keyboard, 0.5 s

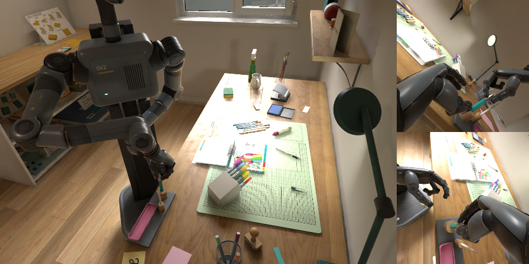R -186 730 718, -26 95 -16, 83 31 47, 6, tips 17 35 123, 24 57 124, 6 57 125, -13 42 57. L -204 773 819, 21 1 -98, -98 1 -21, 40, tips 17 -19 123, 26 -75 125, 6 -75 124, -13 -40 67. Base. Camera 863, -3 59 81, 100 5 0

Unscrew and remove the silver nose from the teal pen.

R> w1 k1 q63 x6 L> x1
